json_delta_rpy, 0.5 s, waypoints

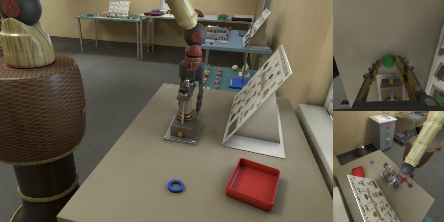R 625 -6 834, 0 0 -100, 96 -28 0, 52. Base. Camera 495 -913 1263, 4 89 -44, 100 -3 3

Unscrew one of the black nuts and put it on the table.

{"arm": {"position": {"x": 19.0, "y": -33.1, "z": 113.6}, "rotation": {"roll": 0.0, "pitch": -0.1, "yaw": -27.7}, "grip": 0.32}, "base": {"forward": 0.1, "left": -0.1, "turn_left": 0.0}}
